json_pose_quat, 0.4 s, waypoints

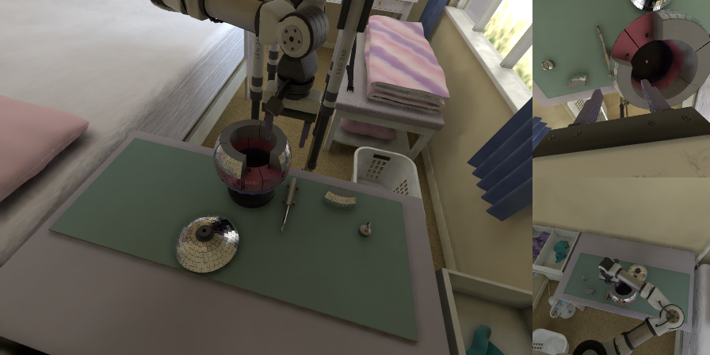R 627 52 230, -1 0 -100, 0 -100 0, 68. Base. Camera 1069 97 604, -64 -12 -76, -26 96 7
{"arm": {"position": [0.627, 0.052, 0.230], "rotation": [0.001, 1.000, -0.001, -0.005], "gripper": 0.068}, "base": [0.000, 0.000, 0.000]}

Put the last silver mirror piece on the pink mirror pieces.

{"arm": {"position": [0.627, 0.056, 0.233], "rotation": [0.001, 1.000, 0.016, -0.006]}}
